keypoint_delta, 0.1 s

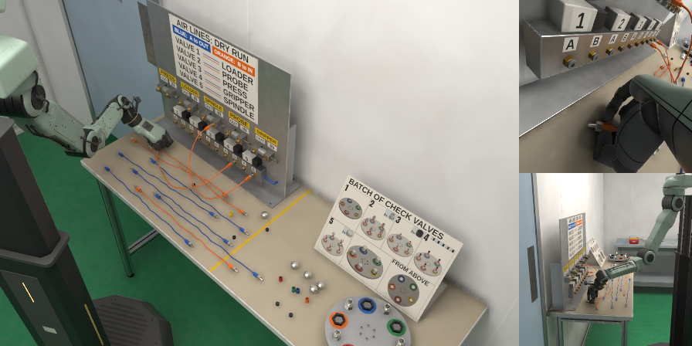R -427 1464 1661, 7 98 16, 92 0 -40, 6, tips 22 38 128, 26 73 129, 8 54 76, -13 51 68. Base. Camera 1464, 0 70 71, 100 0 0

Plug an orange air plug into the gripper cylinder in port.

R500500500494500502505500497t500496501i497505501m500499507r500499506 B500500500
